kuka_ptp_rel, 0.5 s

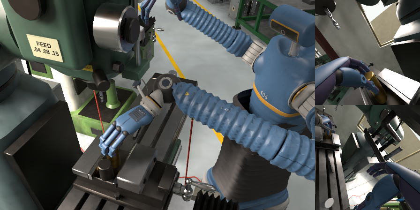R joints 124 31 -63 95 -96 113 -118, 627 -93 358, 0 0 -100, 100 0 0, 116, tips 15 -27 139, 23 111 142, 6 111 142, -11 111 137. L joints 125 47 -101 95 51 -78 92, 900 318 158, 47 0 -88, -72 -58 -38, 37, tips 14 -18 146, 23 -71 143, 5 -70 143, -10 -64 138. Torso joints 275. Camera 907 831 733, -21 -74 -64, -96 27 0

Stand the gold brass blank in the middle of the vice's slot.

R: PTP_REL {A1 0.04, A2 -0.08, A3 -0.03, A4 -0.13, A5 -0.03, A6 0.00, A7 -0.06}
L: PTP_REL {A1 -0.25, A2 0.05, A3 -0.17, A4 0.10, A5 -0.26, A6 0.21, A7 0.29}
L: GRIP(22.0)
